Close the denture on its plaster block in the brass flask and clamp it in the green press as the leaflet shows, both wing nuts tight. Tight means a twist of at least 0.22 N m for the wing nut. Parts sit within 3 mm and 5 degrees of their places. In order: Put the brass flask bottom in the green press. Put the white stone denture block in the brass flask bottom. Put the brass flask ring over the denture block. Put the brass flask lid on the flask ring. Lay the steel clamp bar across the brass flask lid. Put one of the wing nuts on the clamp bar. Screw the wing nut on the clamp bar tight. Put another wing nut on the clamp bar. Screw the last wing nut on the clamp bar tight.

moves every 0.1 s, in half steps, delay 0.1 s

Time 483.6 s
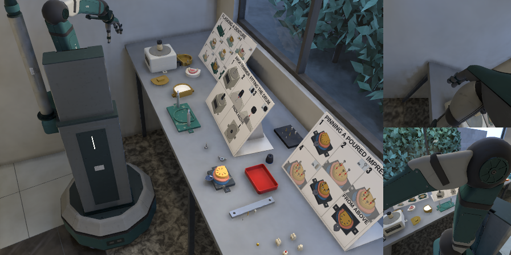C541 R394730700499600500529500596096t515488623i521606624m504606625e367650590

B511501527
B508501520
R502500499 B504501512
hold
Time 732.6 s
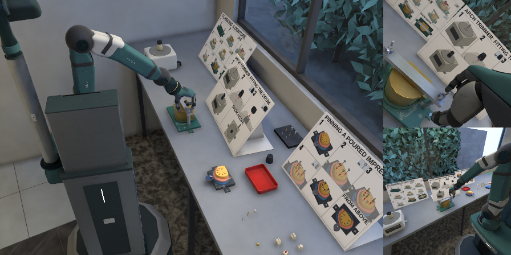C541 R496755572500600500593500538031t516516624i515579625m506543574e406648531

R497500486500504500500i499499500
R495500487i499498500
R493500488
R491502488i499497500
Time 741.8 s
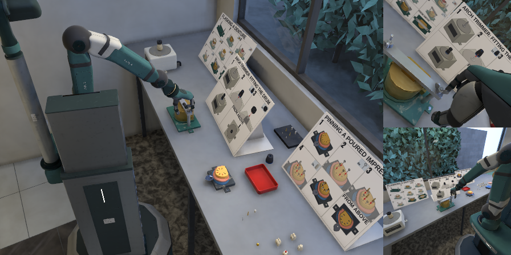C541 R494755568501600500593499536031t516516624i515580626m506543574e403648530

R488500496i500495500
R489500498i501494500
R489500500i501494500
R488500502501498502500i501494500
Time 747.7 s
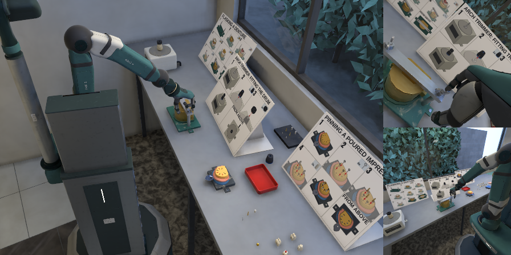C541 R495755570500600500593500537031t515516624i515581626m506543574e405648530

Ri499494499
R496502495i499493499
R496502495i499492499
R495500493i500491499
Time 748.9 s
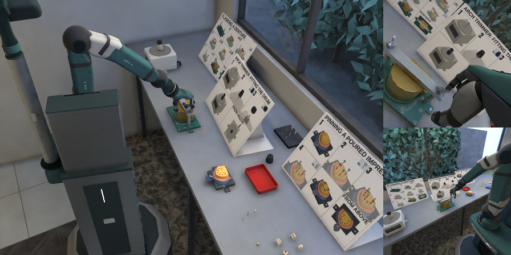C541 R494755569501600500593499537033t515516624i515583626m506543574e403648530

Ri500481498
Ri501480498
R490502491i501479497
Ri501478497
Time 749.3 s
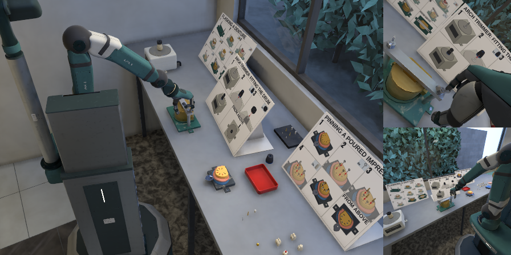C541 R494755569501600500593499537033t516516624i515583626m506543574e403648530

R490502491i501477497
R488500490i501476496
Ri502475496
R488502490i502474496
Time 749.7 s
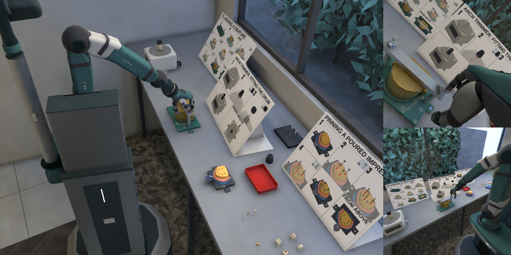C541 R493755569501600500593499537033t516516624i514583625m506543574e403648529

R488502490i502473495
R486500490i502472495
Ri503471495
R499500496500500500500i503470494
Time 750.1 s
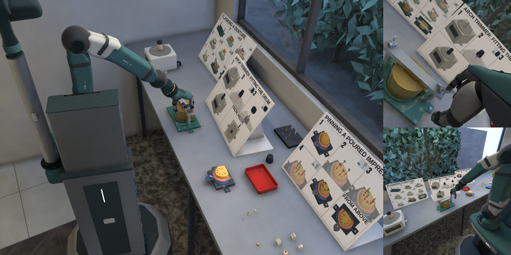C541 R493755569501600500593499537033t515516624i514583625m506543574e402648529

Ri503469494
Ri503471494
Ri503472494
hold
hold
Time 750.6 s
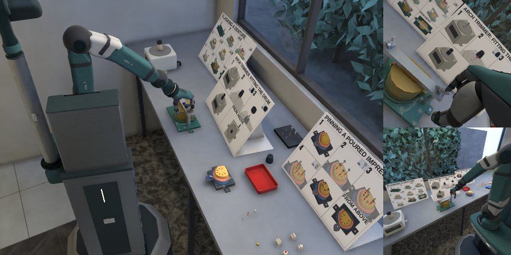C541 R494755569501600500593499537030t516516624i514578625m506543574e403648530

R490500491501502502500i504473493
hold
R488500492
hold
R486500492i502473493
hold
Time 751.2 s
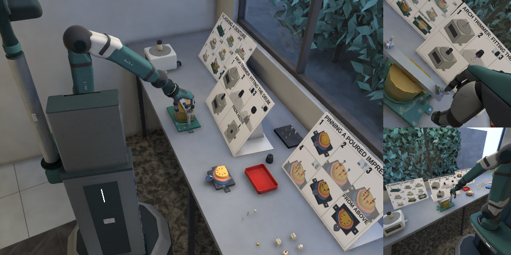C541 R494755569501600500593499536030t516516624i516578625m506543574e403648530

R486500490
R484500491
Ri503472493
R486502490i503471493
R486502490
R484500491
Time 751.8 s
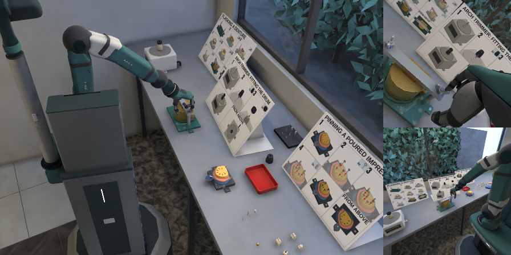C541 R494756569501600500593499536031t516516624i515579625m506543574e403648530

R481500490i503470493
hold
Ri503468492
R497500499
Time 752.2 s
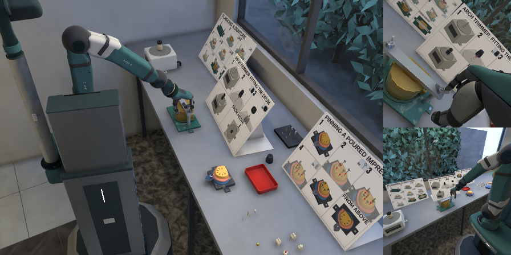C541 R494755569501600501593499536031t516516624i516581626m506543574e402648529

hold
Ri503469492
hold
Ri503472492
hold
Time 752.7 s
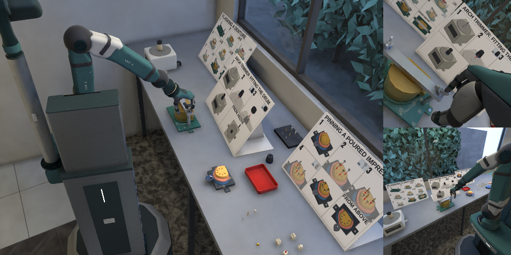C541 R495755569501600500593499536029t516516624i515576625m506543574e404648530

R486502492i503473492
hold
Ri503473493
R486502490i502473493
R486502490499502503500i502474493
R484502491
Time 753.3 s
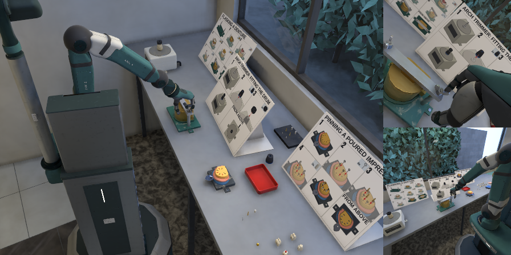C541 R495756569501600501593499536029t516516624i515576625m506543574e404648530

hold
R485502489
R483502489
R483502489
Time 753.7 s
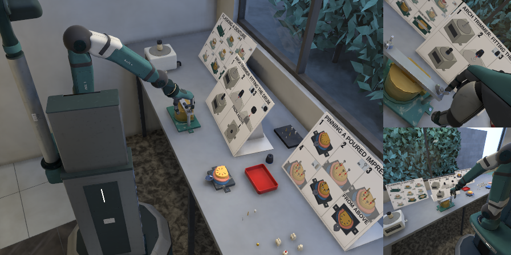C541 R494756569501600501593499536030t516516624i515578625m506543574e403648530

hold
R484502487
hold
R482502487
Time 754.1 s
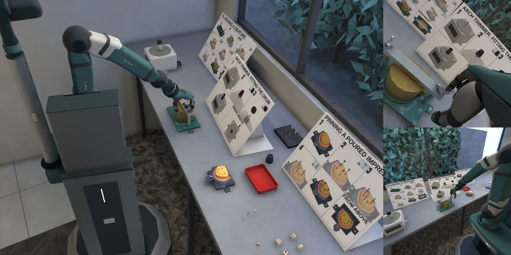C541 R494756569501600500593499536031t516516624i515579625m506543574e403648530

Ri503470493
R482502487
Ri504468493
R482504487i504467492
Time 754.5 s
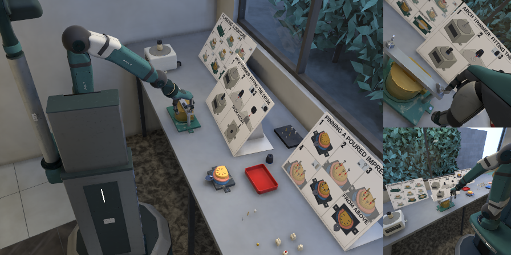C541 R493755569501600500593499536031t516516624i514581625m506543574e402648529

R482504486
Ri503466491
R495498498500500500500i503465491
R497500499i503464491
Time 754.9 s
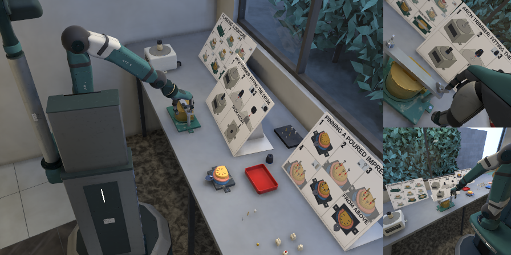C541 R493755568501600501593499536032t516516624i516582626m506543574e402648529

Ri503466490
hold
Ri502470491
hold
R485500495499500503500t500498500i502472492
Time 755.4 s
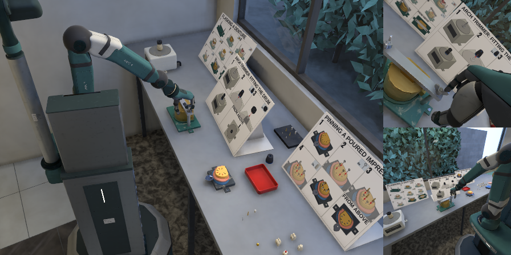C541 R495755569502600501593498536029t516516624i516576625m506543574e403648530

R487500494500502504500t500486500i501484498
R490500495t500476500i500496503
R495500498t500476498i499503503
R503502501t500485498i500507502
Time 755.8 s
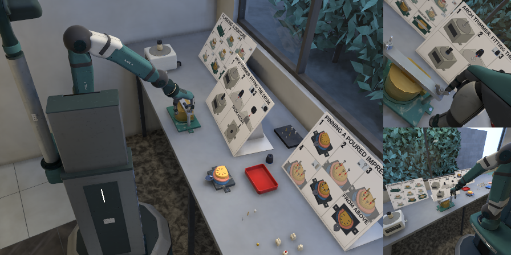C541 R494755569500600501594500535043t515503625i514579627m506543574e404648530

R512502504498498501500i500512499
R515500505i501518497
R512498504i501518496
R510498503i501513497
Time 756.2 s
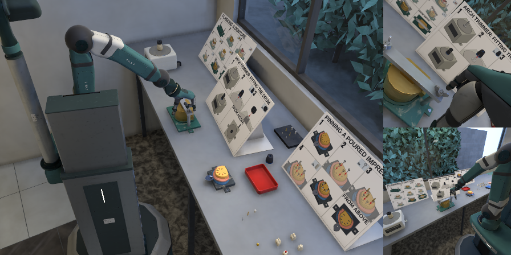C541 R496756570500600500593500536065t515488623i514592627m506543574e406648531

R508488503i501507498
R507474502
R508458499
R508446499
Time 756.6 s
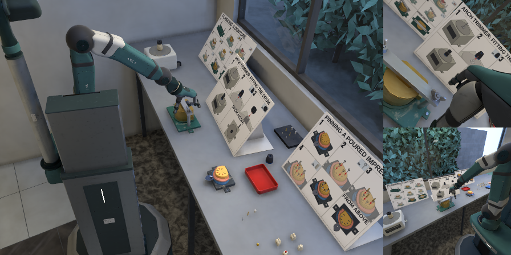C541 R497753570500600500593500536071t515488623i515604624m506543574e406648531

R507442491500502500500
R508442482500506500500
R507448472500508500500
R508452465500510500500
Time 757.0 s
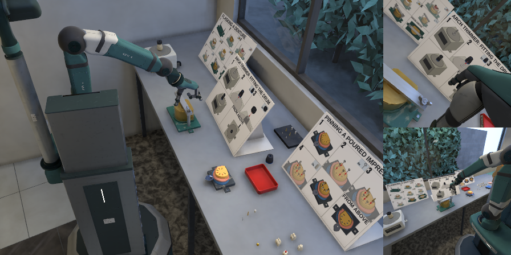C541 R499741568500600500594500534070t515488623i516604624m506543574e399648528

R510456458500512500500
R511462451500514500500
R510466447500514500500
R509468443500514500500
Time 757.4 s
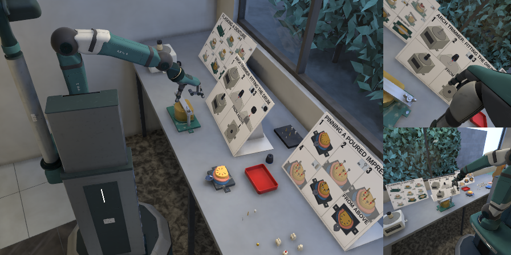C541 R501731560500600501597500525070t515488623i516604624m506543574e394649527

R507472440500516500500
R506478436498516501500
R505482434498516501500
R505486434500518500500
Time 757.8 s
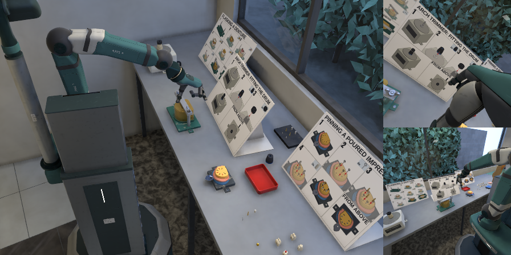C541 R503725548500600501599500514070t515488623i516604624m506543574e390649528

R503490441500516500500
R501496452498512501500
R501498468
hold
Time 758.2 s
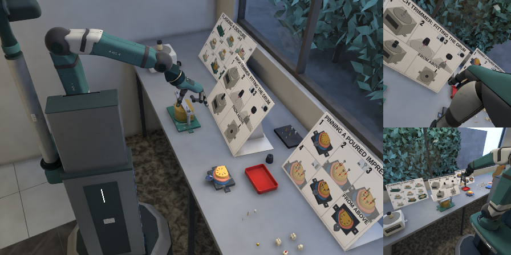C541 R503723536500600501600500502070t515488623i516604624m506543574e389649529

hold
hold
hold
hold
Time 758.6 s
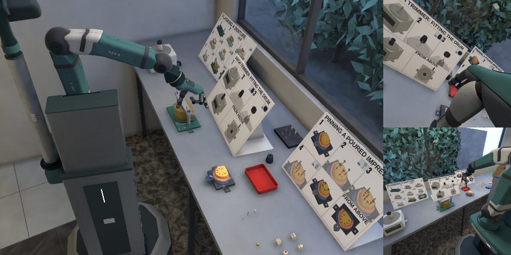C541 R503723534500600500600500502070t515488623i516604624m506543574e389649529

hold
hold
hold
hold
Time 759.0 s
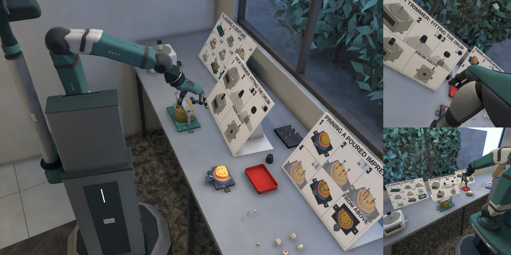C541 R503723534500600500600500502070t515488623i516604624m506543574e389649529

hold
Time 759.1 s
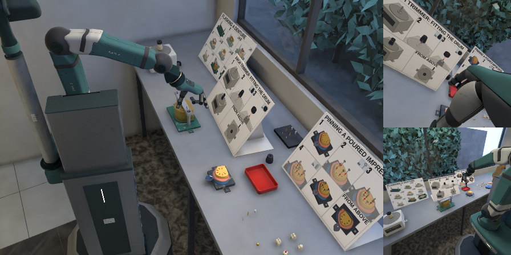C541 R503723534500600500600500502070t515488623i516604624m506543574e389649529

hold
hold
hold
hold
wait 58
done
